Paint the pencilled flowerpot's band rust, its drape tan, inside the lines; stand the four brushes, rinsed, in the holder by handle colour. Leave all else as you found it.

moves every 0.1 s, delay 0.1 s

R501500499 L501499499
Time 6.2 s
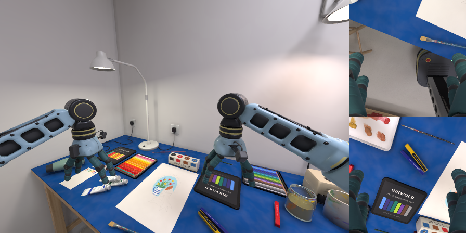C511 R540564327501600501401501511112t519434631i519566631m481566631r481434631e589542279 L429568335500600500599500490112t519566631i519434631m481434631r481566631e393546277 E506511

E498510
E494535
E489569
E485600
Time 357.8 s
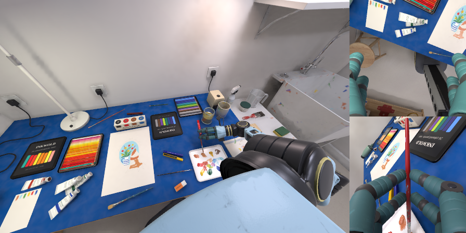C549 R538640343405531504525568569002t519491631i519510631m481510631r481491631e602588273 L374547270500600500582500557112t519566631i519434631m481434631r481566631e384526202 E466549

R497499499e502498501
R497499499
R499500499
R501500498
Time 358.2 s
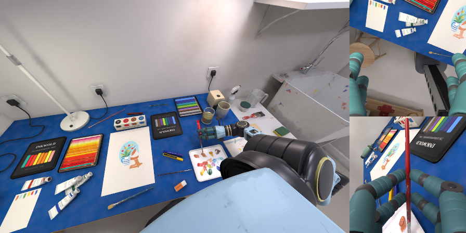C549 R537640343405531504525568569002t519491631i519510631m481510631r481491631e602588273 L374547270500600500582500557112t519566631i519434631m481434631r481566631e384526202 E466549

R503500499
R504500499
R502500499
R500499499
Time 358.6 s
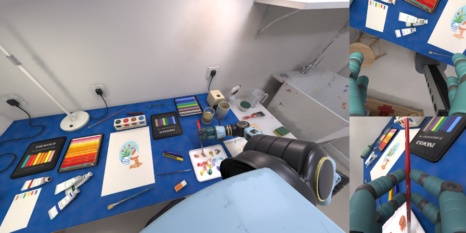C549 R538640343405531504525568569002t519491631i519510631m481510631r481491631e602588273 L374547270500600500582500557112t519566631i519434631m481434631r481566631e384526202 E466549

R498499499
R497498499
hold
hold
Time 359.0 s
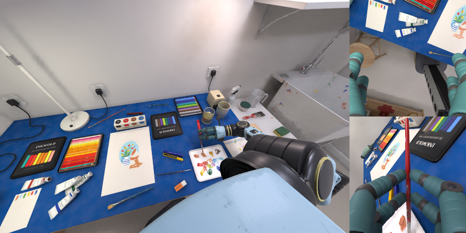C549 R537640343405531504525568569002t519491631i519510631m481510631r481491631e602588273 L374547270500600500582500557112t519566631i519434631m481434631r481566631e384526202 E466549

hold
R501500498
R502501496
R503501496
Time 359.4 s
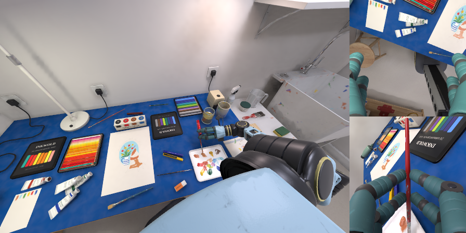C549 R537640343405531504525568569002t519491631i519510631m481510631r481491631e602588273 L374547270500600500582500557112t519566631i519434631m481434631r481566631e384526202 E466549

R503500497
R501499499
R499499500
hold
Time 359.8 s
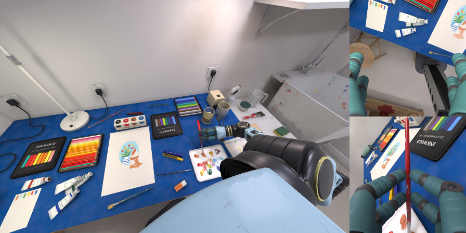C549 R538640342405531504525568569002t519491631i519510631m481510631r481491631e602587273 L374547270500600500582500557112t519566631i519434631m481434631r481566631e384526202 E466549

R498499500
R497496499
R496493498
R494489497
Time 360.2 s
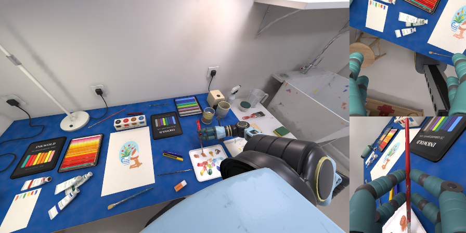C549 R537639342405531504525568569002t519491631i519510631m481510631r481491631e603587273 L374547270500600500582500557112t519566631i519434631m481434631r481566631e384526202 E466549

R492487496
R486488494
R480490492
R475493492
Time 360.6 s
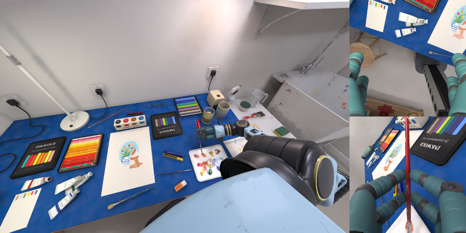C549 R534636341405532504526568569002t519491631i519510631m481510631r481491631e604586271 L374547270500600500582500557112t519566631i519434631m481434631r481566631e384526202 E466549

R472494493e500500501
R468496494
R466496494
R464497494
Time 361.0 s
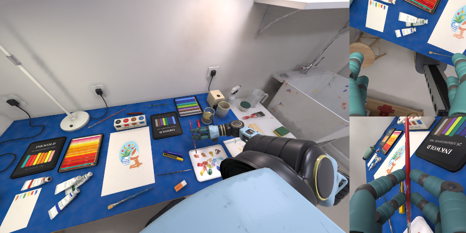C549 R524634339405531504525568569002t519491631i519510631m481510631r481491631e603587272 L374547270500600500582500557112t519566631i519434631m481434631r481566631e384526202 E466549

R463496494
R464497495
R465498495
R467498496e495504513
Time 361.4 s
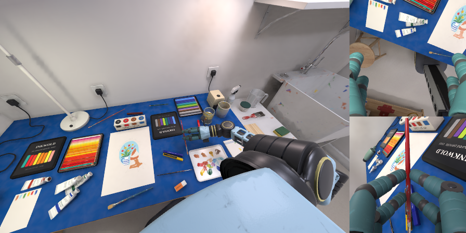C549 R511633338405531504525568569002t519491631i519510631m481510631r481491631e601589275 L374547270500600500582500557112t519566631i519434631m481434631r481566631e384526202 E466549

R468499496
R469499496
R470500496
R469500497
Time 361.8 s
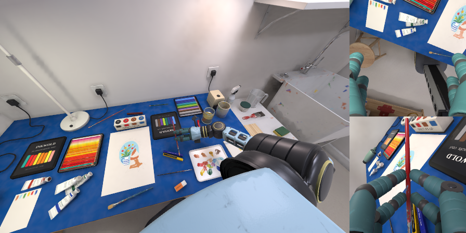C549 R500633336405531504525568569002t519491631i519510631m481510631r481491631e599591279 L375547270500600500582500557112t519566631i519434631m481434631r481566631e384526202 E466549

R468500497
R467501499
R467501500
R468502502
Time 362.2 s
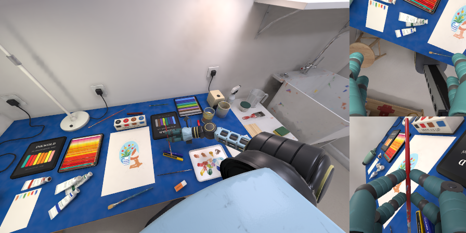C549 R489633336405531504525568569002t519491631i519510631m481510631r481491631e595594285 L375547270500600500582500557112t519566631i519434631m481434631r481566631e384526202 E466549

R469502501
R468502501
R467502501
R467502501
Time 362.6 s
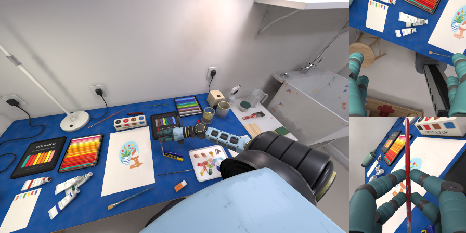C549 R478634336405531504525568569002t519491631i519510631m481510631r481491631e589597290 L375547270500600500582500557112t519566631i519434631m481434631r481566631e384526202 E466549

R468503502e479507518
R468502500
R468502500
R467502499
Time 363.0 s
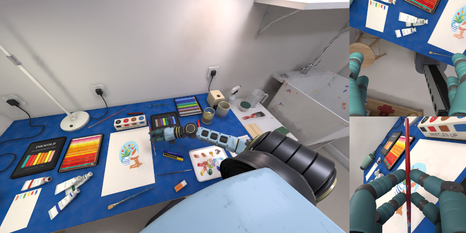C549 R467635337405531504525568569002t519491631i519510631m481510631r481491631e582600295 L375547270500600500582500557112t519566631i519434631m481434631r481566631e384526202 E466549

R467502499
R468504498
R469505497
R472507496
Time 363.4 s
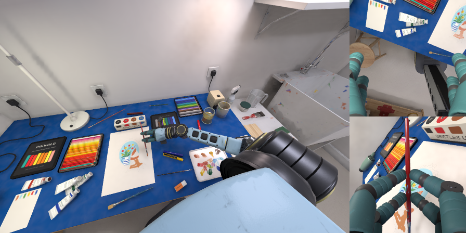C549 R456637336405531504525568569002t519491631i519510631m481510631r481491631e573603299 L375547270500600500582500557112t519566631i519434631m481434631r481566631e384526202 E466549

R475508496
R479508497
R483507497
R488506498
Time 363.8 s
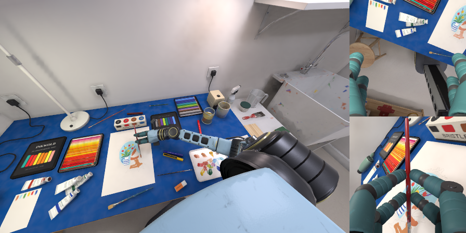C549 R447639335405531504525568569002t519491631i519510631m481510631r481491631e566606299 L375547269500600500582500557112t519566631i519434631m481434631r481566631e384526202 E466549

R493504498
R497502499
hold
hold
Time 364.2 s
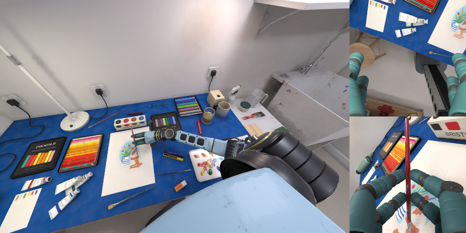C549 R444641335405531504525568569002t519491631i519510631m481510631r481491631e564606299 L375547269500600500582500557112t519566631i519434631m481434631r481566631e384526202 E466549

hold
hold
hold
hold
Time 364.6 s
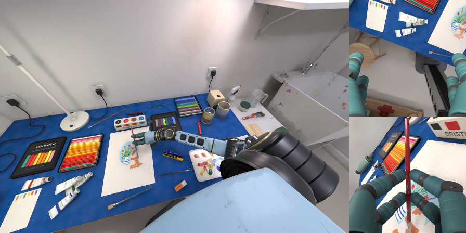C549 R444641335405531504525568569002t519491631i519510631m481510631r481491631e564606299 L375547269501600500582500557112t519566631i519434631m481434631r481566631e384526202 E466549

hold
R501499500
hold
hold
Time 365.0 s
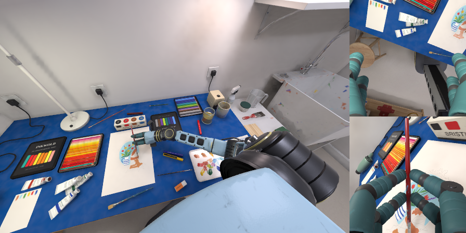C549 R444641335405531504525568569002t519491631i519510631m481510631r481491631e564606299 L375547269501600500582500557112t519566631i519434631m481434631r481566631e384526202 E466549

hold
R499500500
R498501499
R497502499
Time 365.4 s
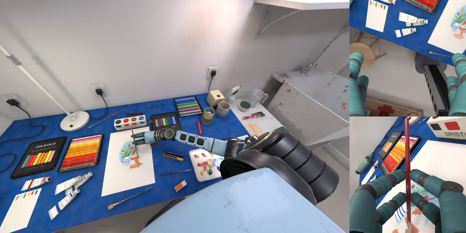C549 R444641335405531504525568569002t519491631i519510631m481510631r481491631e563607299 L375547269500600500582500557112t519566631i519434631m481434631r481566631e384526202 E466549

hold
R499501499
R500501499
R501502499
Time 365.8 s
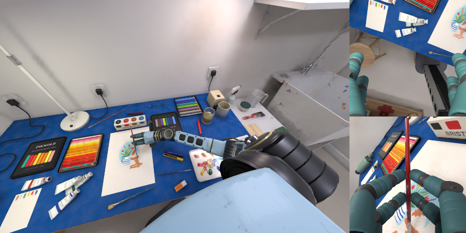C549 R443642335405531504525568569002t519491631i519510631m481510631r481491631e562607299 L375547269501600500582500557112t519566631i519434631m481434631r481566631e384526202 E466549

R502502500
R502503501
hold
hold
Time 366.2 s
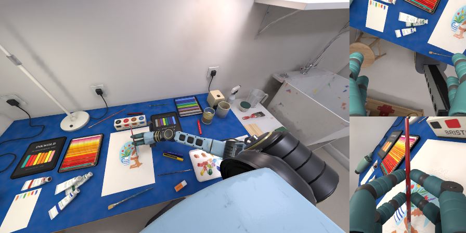C549 R443643335405531504525568569002t519491631i519510631m481510631r481491631e562607298 L375547269501600500582500557112t519566631i519434631m481434631r481566631e384526202 E466549

hold
hold
hold
R502499498
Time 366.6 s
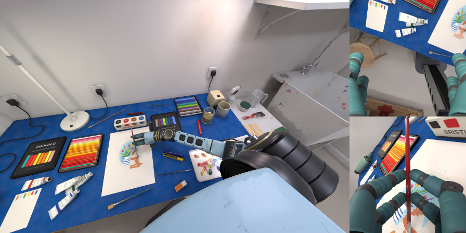C549 R443643335405531504525568569002t519491631i519510631m481510631r481491631e562607298 L375547269501600500582500557112t519566631i519434631m481434631r481566631e384526202 E466549

R503499497
R504500497
R504500497
R504499497
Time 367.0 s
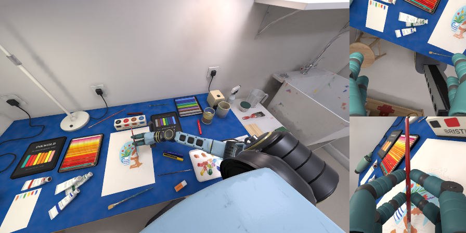C549 R444643335405531504525568569002t519491631i519510631m481510631r481491631e563607298 L375547269501600500582500557112t519566631i519434631m481434631r481566631e384526202 E466549

R504499496
R504499496
R503500496
R502500497
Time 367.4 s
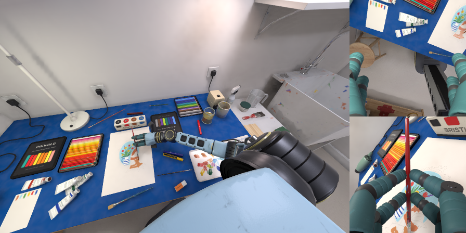C549 R445643334405531504526568569002t519491631i519510631m481510631r481491631e564607298 L375547269501600500582500557112t519566631i519434631m481434631r481566631e384526202 E466549

hold
R501499499
hold
hold
